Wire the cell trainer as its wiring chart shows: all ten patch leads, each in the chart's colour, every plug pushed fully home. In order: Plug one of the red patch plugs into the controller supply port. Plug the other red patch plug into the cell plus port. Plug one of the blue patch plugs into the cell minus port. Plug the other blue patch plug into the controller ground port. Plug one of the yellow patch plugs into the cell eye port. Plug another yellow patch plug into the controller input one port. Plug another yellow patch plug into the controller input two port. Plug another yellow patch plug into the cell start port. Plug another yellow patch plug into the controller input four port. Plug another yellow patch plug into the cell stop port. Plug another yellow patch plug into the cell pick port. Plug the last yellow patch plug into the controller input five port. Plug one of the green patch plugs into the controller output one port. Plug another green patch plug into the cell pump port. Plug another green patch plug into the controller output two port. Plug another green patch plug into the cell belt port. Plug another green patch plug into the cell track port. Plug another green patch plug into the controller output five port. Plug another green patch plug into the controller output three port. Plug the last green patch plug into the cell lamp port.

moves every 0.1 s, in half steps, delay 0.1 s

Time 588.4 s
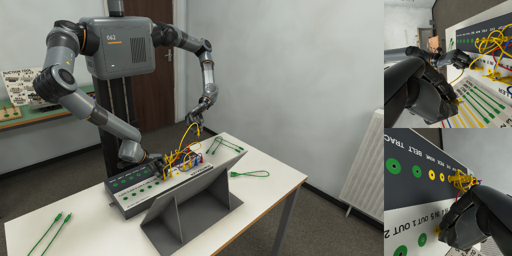C528 R469669458553583482526504596001t516535624i524550624m506555625r486542556e400552415 L509629490518567428597499523005t516467624i524447625m506445625r487458557e515553602

R501510498
R502512497
R502514497
R501514498
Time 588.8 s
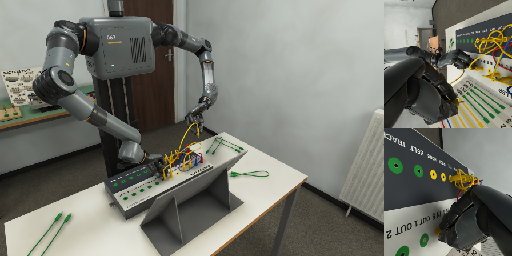C528 R469670458554583482526504596001t516535624i524550624m506555625r486542556e399554415 L509629490518567428597499523005t516467624i524447625m506445625r487458557e515553602

R501512498
R501514498
R501514498499500502500
hold
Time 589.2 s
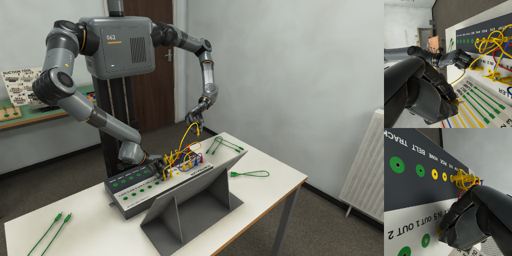C528 R469671458554582482526504596001t516535624i524550624m506555625r486542556e399555416 L509629490518567428597498523005t516467624i524447625m506445625r487458557e515553602

hold
R501510498
R501508498
R501504498
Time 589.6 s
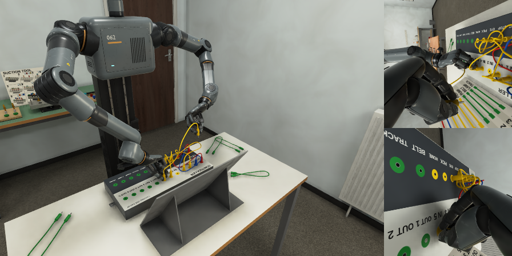C528 R469670458554582482526505596001t516535624i524550624m506555625r486542556e400554416 L509629490518567428597499523005t516467624i524447625m506445625r487458557e515553602

R501502498
hold
R501502498
Rt503520493i500495498m500491495r500500502
Rt501504498i501507500m500503498r500498506
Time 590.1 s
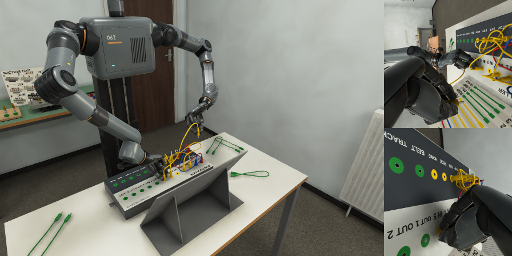C528 R469670458553583482526505596001t516535624i524550624m506555626r486542556e400553415 L509629490518567428597499523005t516467624i524447625m506445625r487458557e515553602

Rt500493500i501516501m500511500r500499507
R502502501t500491500i501516501m500511499r500500507
Rt500490500i501515500m500509499r500499506
Rt500495500i501512501m500503500r500499505
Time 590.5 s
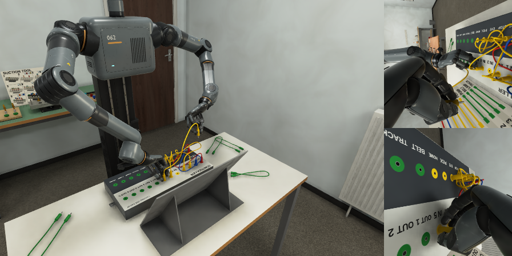C528 R469670457553583482526505596018t516529624i525562624m506566625r487541564e400553415 L509629490518568428597499523005t516467624i524447625m506445625r487458557e515553602

Rt500499500i501510500r500499504
Ri501507501
hold
hold
R491492504i500503502
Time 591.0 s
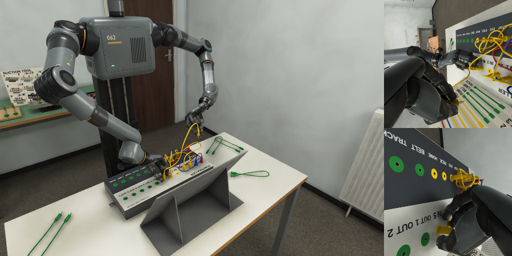C528 R469670457553583482526504596026t517526624i526570624m506567625r487540569e400553415 L509629490518567428597499523005t516467624i524447625m506445625r487458557e515553602

R481482505500498500500r500501500
R475468503497492501500i500497501r500501499
R469460500495484504500i500495499r500500498
R468458495494478506500i500495499
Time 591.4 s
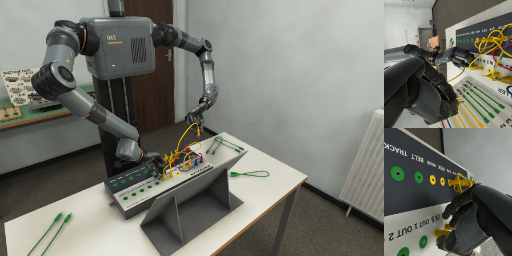C528 R466666458554583483524505597027t517526624i526572626m506567625r487541568e400548414 L509629490518567428597499523005t516467624i524447625m506445625r487458557e515553602

R470462491493474507500
R479470492495470509500 L496502500502498501500
R488478493495470509500 L488504500503496502500
R491482492493472507500e492488498 L484504499503494502500
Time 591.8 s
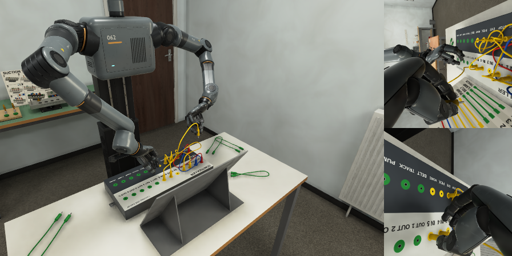C528 R460659457553584488507510599025t517526624i525568625m506567625r487540567e397539411 L509629490518568429597499524005t516467624i524447625m506445625r487458557e515553602

R495484492493470507500 L484504499502492504500
R497486493493470507500 L483506501502492504500
R496488495493470507500 L482508503505492503500
R499488494493472507500 L481506500505492503500
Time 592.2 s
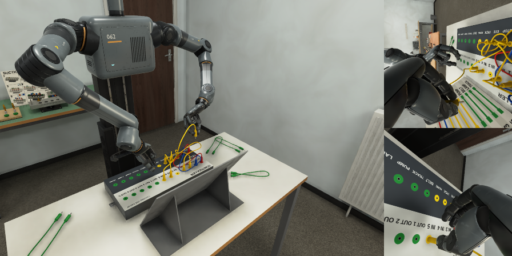C528 R458655455549587496481515597025t517526624i525567625m506567625r487540567e396537410 L505630490520570431596501529005t516467624i524447625m506445625r487458557e515553602

R499490494493472507500e522488502 L481506500505492503500
R500490493493470507500 L481506500504492505500
R499490494492470509500 L481506500504492505500
R499490494493472507500 L480504497503494502500
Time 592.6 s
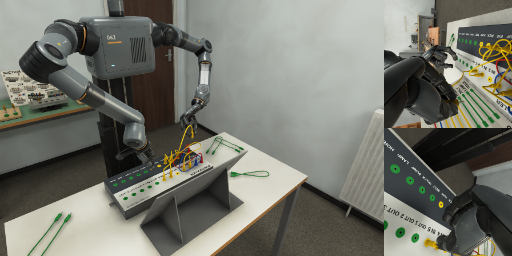C528 R457652454545589502459519589025t517526624i525567625m506567625r487540567e399535410 L501632490523573436594502535005t516467624i524447625m506445625r487458557e515553602

R500492496493472507500 L480504497503494502500
R501494494493470507500 L482504498505492503500
R501494494493470507500e534492509 L481506500505492503500
R500492496493472507500 L482506498502492504500
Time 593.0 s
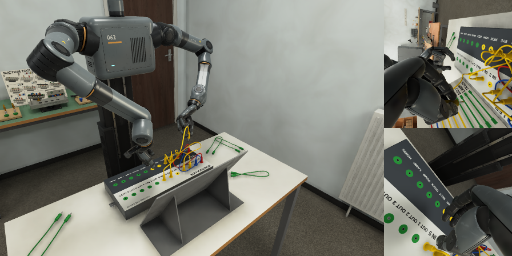C528 R457651453539592506439520577025t517526624i525567625m506567625r487540567e404534412 L497633490524576439591503540005t516467624i524447625m506445625r487458557e517552600

R500492496492472509500 L482506498501492503500
R500494496492470509500 L479506499502492501500
R498494499493470507500 L477506500500490500500
R498494496493472507500 L479506499500490500500
